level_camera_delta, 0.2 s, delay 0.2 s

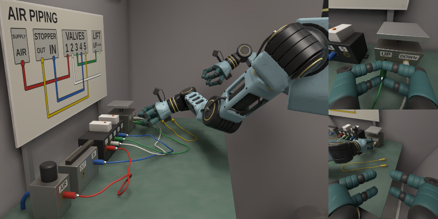R 177 208 1273, -80 57 -18, -22 0 98, 22, tips 19 -19 109, 19 19 109, -19 19 109, -19 -19 109. L -102 327 1092, -92 40 -1, -1 0 100, 0, tips 19 3 109, 19 -6 110, -19 -11 112, -19 8 108. Base. Camera 380, 0 25 97, 100 0 0

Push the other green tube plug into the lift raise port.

R500500500500500500499t500500500i500500500m500500500r500499500 L490501502500500500500t500487489i500519481m500522477r500482483 B500500500
